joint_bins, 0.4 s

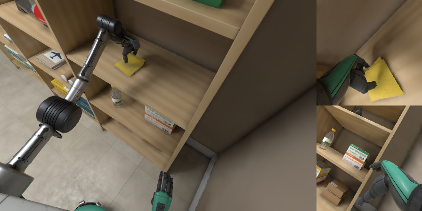R joints -10 20 -17 123 -58 -4 72, 478 -86 576, 64 33 -69, 69 16 71, 96, tips 15 -12 123, 21 106 124, 4 106 125, -13 107 122, -28 104 102. L joints 111 13 -11 39 10 -88 -7, 799 323 916, -2 13 -99, -100 -1 2, 26, tips 15 -18 124, 15 -75 126, 6 -44 70, -10 -41 64, -22 -39 56. Torso joints 59. Camera 357 -83 1385, 51 26 -82, 55 -83 8

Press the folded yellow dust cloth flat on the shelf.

128 128 128 128 128 128 128 255 128 128 128 128 128 128 128 128 128 128 128 128 128 128 128 129 128 128 125 128 130 128 80 128 128 128 128 128 128 128 128 131 128 128 129 128 128 131 128
